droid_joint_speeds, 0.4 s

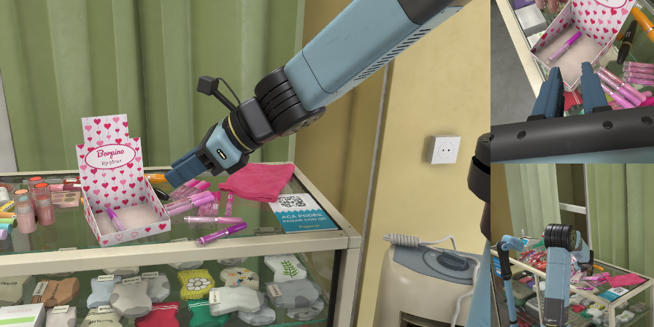R joints -72 15 3 114 -96 -25 -117, 246 690 1089, -25 76 -60, 90 41 16, 25. Camera -213 253 1324, 79 52 -33, 56 -83 3

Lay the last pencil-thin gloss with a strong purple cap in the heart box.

[0.20, 0.08, -0.09, -0.14, -0.65, -0.75, -0.07, 0.74]
